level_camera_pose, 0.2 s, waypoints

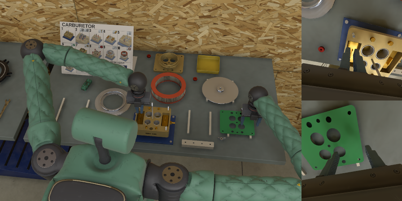R 461 1470 1102, 0 100 0, 99 0 -11, 66. L -89 1399 1135, 0 100 0, 99 0 -12, 9. Base. Camera 1512, -2 76 65, 100 2 0
R615868525500600500599500489066 L478850534500600500599500488009 B500500500

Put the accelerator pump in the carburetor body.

L477845546500600500599500488010
